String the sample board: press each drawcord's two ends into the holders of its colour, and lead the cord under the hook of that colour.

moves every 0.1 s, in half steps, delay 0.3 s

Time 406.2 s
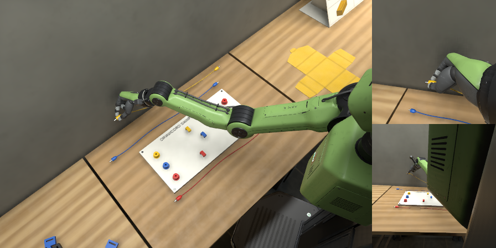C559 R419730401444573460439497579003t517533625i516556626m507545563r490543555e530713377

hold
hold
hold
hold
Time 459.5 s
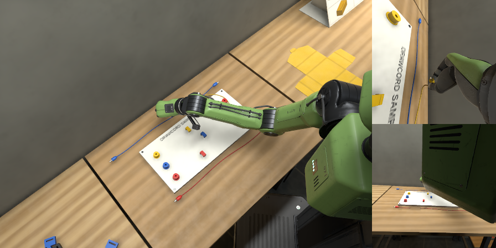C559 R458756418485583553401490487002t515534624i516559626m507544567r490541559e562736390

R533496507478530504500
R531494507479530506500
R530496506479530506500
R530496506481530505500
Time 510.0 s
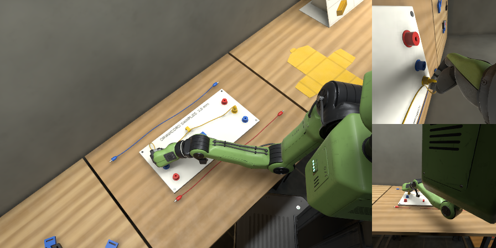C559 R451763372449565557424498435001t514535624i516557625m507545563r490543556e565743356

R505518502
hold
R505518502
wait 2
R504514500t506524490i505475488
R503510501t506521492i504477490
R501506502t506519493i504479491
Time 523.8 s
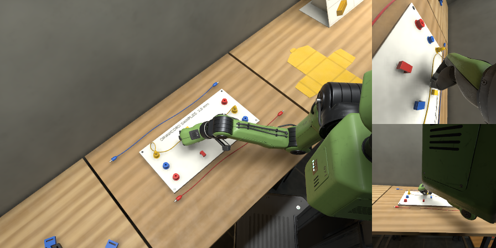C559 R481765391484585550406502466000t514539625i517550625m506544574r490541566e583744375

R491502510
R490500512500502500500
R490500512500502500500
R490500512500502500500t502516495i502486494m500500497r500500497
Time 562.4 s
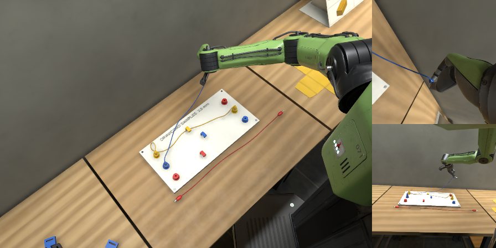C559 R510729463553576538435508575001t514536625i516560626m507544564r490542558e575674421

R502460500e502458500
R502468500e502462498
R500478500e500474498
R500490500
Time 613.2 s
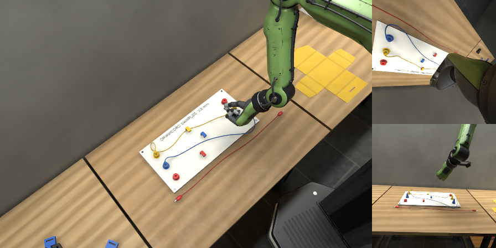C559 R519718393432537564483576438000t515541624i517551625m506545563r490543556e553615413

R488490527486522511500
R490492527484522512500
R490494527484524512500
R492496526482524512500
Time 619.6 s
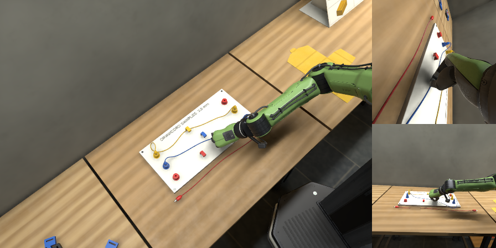C559 R511767389478585547410501456000t514541624i517550625m506545563r490543556e605710417

R486502518500510500500
R485502516500508500500
R485502516500508500500
R487502515500508500500
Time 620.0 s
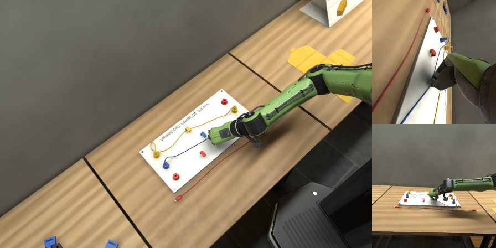C559 R508767393481585549407501463000t514541624i517550625m506545563r490543556e602711416

R487502515500508500500
R487502515502508500500
R489502513502508500500
R490502512500506500500
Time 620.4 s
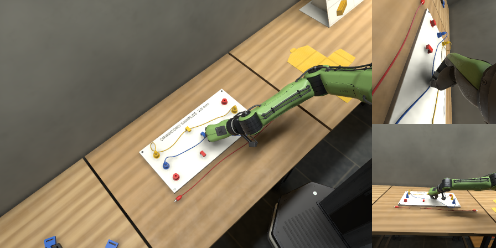C559 R505767395483585549405500467000t514541624i517550625m506545563r490543556e601711415

R492502510500504500500
R494502508500504500500
hold
hold
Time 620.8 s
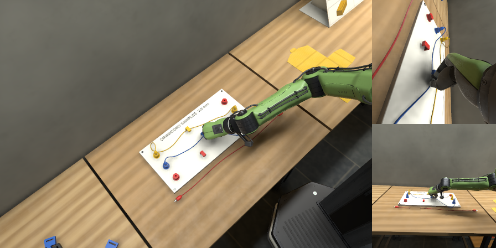C559 R503767398486585550404501473000t514541624i517550625m506545563r490543556e598711414

R500502502
hold
R504500499502498500500
R507494496
R508486492500500500500
R510478488500504500500
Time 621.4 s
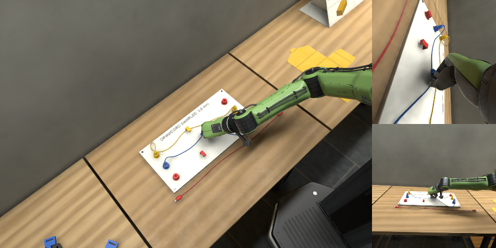C559 R502767399487585550404501474000t514541624i517551625m506545563r490543556e598711414

R511470485498512500500
R509466484498516500500
R506466482498514498500
R505470478498512498500
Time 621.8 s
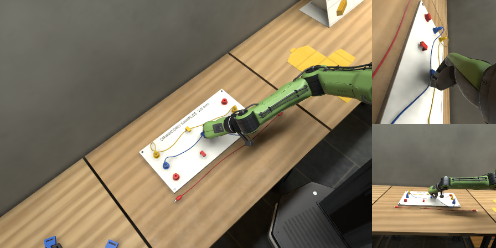C559 R504763397488585551403501475000t514541624i517551625m506545563r490543556e598710415

R500472473498510498500
R496474472498506498500
R493476471498504500500
R494482475496502501500
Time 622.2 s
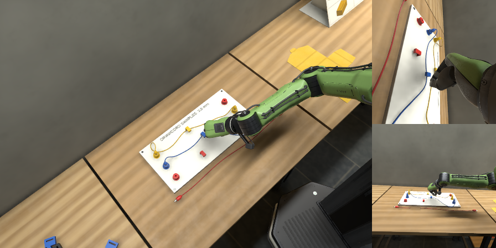C559 R506757393493586550401501484000t514541624i517551625m506545563r490543556e597711414

R496490484498500500500
R499496496
hold
hold
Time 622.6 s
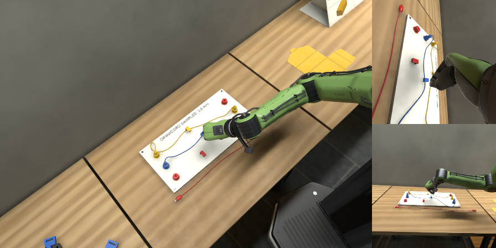C559 R505752387495588548401501488000t514541624i517551625m506545563r490543556e594714409

Ri502489496
Rt501505498i500498499
Rt500486503i498519504m500499503r500500501
Rt500470503i497542501m500498507r500499505
Rt500458501i497546499m500500506
Rt501463498i499531497m500500504r500499505
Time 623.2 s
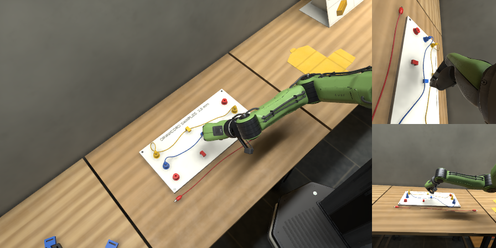C559 R504751387495588548401501488000t514540624i516555626m506545563r490543556e594714409

Rt501473496i502516497m500500502r500499505
Ri502510497m500499505r500499505
R500500498
hold
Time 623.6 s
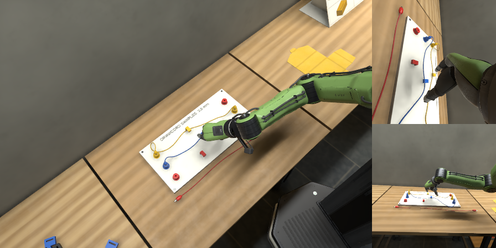C559 R504751387495588548401501488059t515498626i514598626m506544570r490541562e594714409

hold
hold
hold
hold
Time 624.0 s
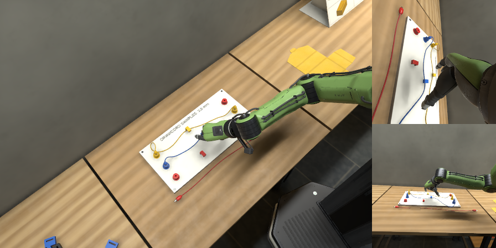C559 R504751387495588548401501488072t515488623i515606623m506543574r490541566e594714409

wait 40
R491500488493504504500t500505501i500495502
R482500475483508508500t500509501i500489502
R476500468480510511500t500509501
R476502468478510511500t500510500i500491500
R474504465476510512500t499506500
R471504463476510512500t500505499i500494496
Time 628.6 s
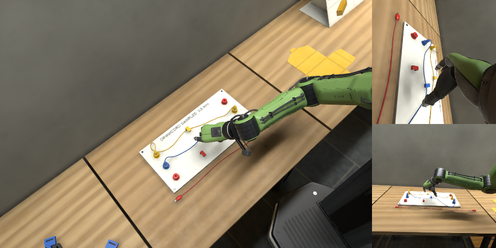C559 R502752383493591541400497492061t516495624i515597626m506543574r490541566e593715407

R469504462474512512500t500506494i500493492
R468506460472514510500t500508489i500491487
R468506456470514511500t500511484i500490486
R467506454469514509500t501512487i501489490
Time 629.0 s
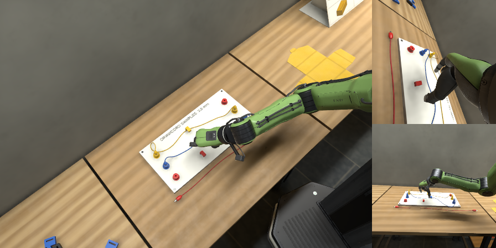C559 R496752376488596525401488501048t515503624i515588623m506543574r490541566e591718402

R467510454469514507500t501511494i501494498
R465512453469514507500t500503498i500499499m500500499r500500499
R465514453469514507500t500502499i500497499m500501500r500499500
R466516450468514505500t501509499i501494499
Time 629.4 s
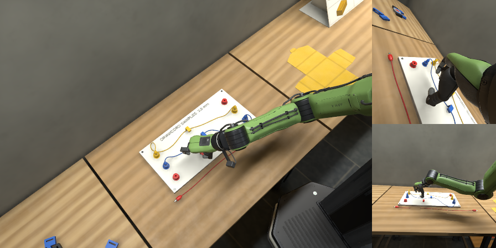C559 R488754366483598504403483515027t516517608i516575608m506543574r490541566e588721394

R470518449468514503500i501495500m500500501r500500501
R472518447470514503500i501495500
R474520446471514500500t500499500i500495500
R474520446471512500500t500498500i500496500
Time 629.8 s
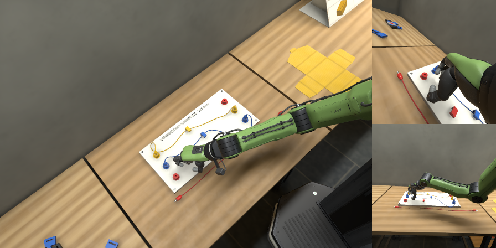C559 R481758355478596482406484530018t517525606i517570608m506544574r490540566e584724384

R478522446473512500500t500499500
R482522447475510497500t500499500
R487520450477510499500t500502499i501496499m500500498r500500498
R488518456481508498500t500501500i500499500m500500499r500500499
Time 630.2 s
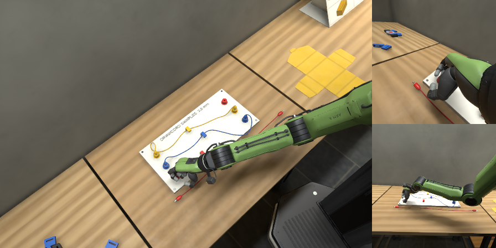C559 R475762342475590464410492542013t517527606i517565608m506543575r490540566e580725374

R494512473489504498500t500503499i500497499m500500499r500500499
Rt500501500i499502500m500500501r500500501
Ri500502500
Rt500500501
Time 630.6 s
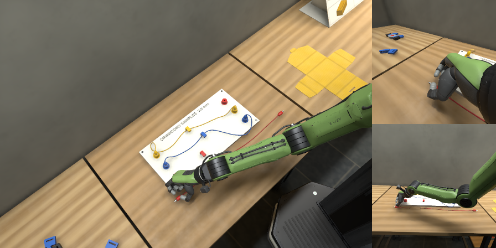C559 R472767332474584452412501548010t517528606i518563607m507543573r490540565e577724365

R500502500
R500506500
R500510500
R500514502500498502500
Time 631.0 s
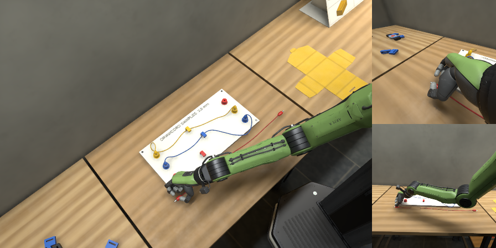C559 R472767332474584452413501548010t517529606i518565607m507543574r490540566e577724365

R500514502
R502516502500498502500
R500516502500498502500
R500516502502498502500
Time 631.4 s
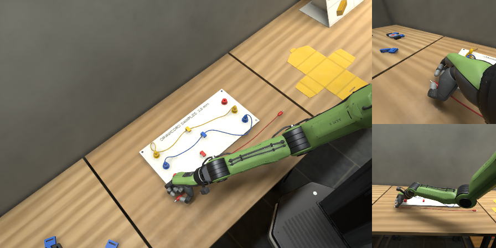C559 R472770332474584452412500548010t517529607i518565608m507543574r490540566e577724364

R500512500502498502500
hold
R500510500500500500500
hold
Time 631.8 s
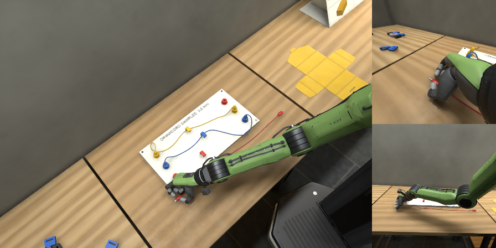C559 R472772332473584452411498546010t517529607i518565608m507543574r490540566e577724364

hold
R504506499509496494500
R504502499520490487500
R502500498522486487500r500500501
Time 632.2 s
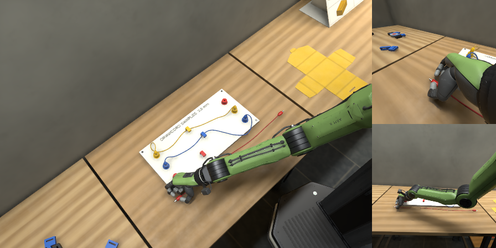C559 R471772332473584452411497546010t517529607i518565608m507543574r490540565e577724364

R502498498520486489500
R504500499521484491500
R502500500519484494500
R502502500515486495500r500500499
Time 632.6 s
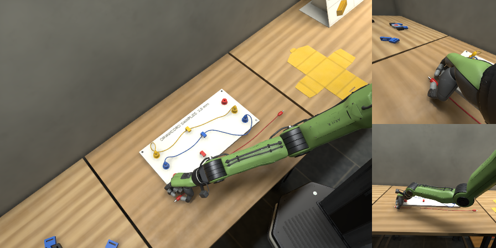C559 R472773333485592464407499537010t517529607i518565608m507543574r490540567e574723362

R502504500511488495500
R500506498508492498500
R500508498504494499500
R500508500
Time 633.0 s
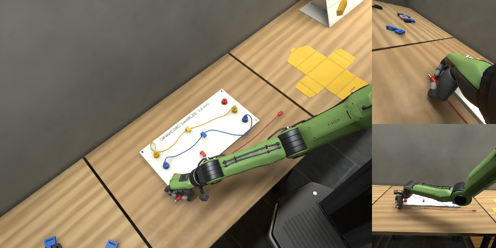C559 R473773333492596473404499528010t517529607i518565608m507543574r490540566e572722361

R500508500502498500500
hold
R504504499
R505504497
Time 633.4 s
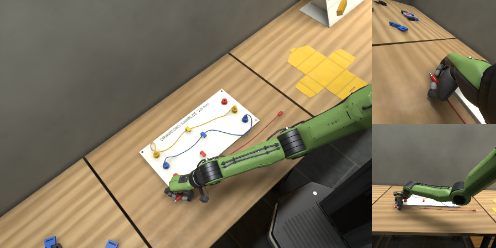C559 R472775333493597476403499523010t517529607i518565608m507543574r490540566e571721360

R507504494500498500500m499500500
R508504492
R508504492
R505504493500500498500
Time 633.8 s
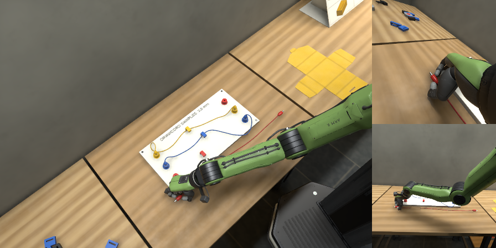C559 R473775333493597476403499522010t517529607i518565608m506544574r490540566e572721360

R503504495
hold
Rm501500500
hold
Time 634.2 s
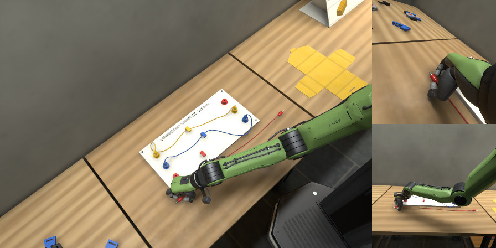C559 R474775332494597476402499522010t517529607i518565608m506544574r490540566e572722360

R505504493500498500500
R508504490
R512504489500498498500
R512504489500498498500
R512504489500496500500
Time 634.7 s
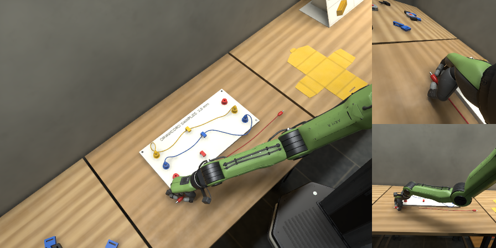C559 R474775332494597476402499521010t517529607i518565608m507544575r490540566e573722360

R512504489
R512502491
R510502492500498500500
R510502490498498500500
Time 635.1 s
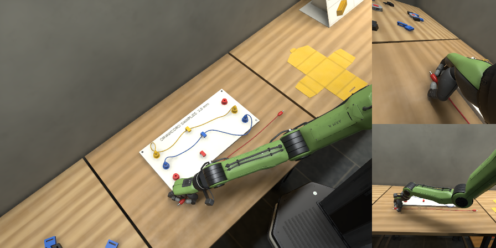C559 R477775329494597476402499519009t517530606i518565608m507544575r490540566e575723360

R512502489t501498501
R512502491
R511502493498500500500
R507502494t500498501
